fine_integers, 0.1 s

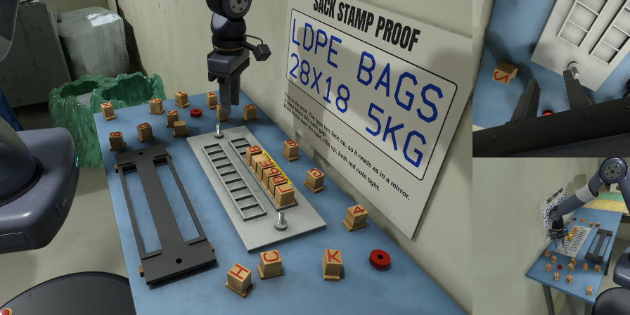R 507 169 79, 0 -1 -100, -56 -83 0, 36. Camera 387 -552 460, 15 80 -59, 98 -18 -1
50659,16920,7930,29983,-9213,16,3604

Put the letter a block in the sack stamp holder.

49783,22598,7752,31116,-4417,-65,3604
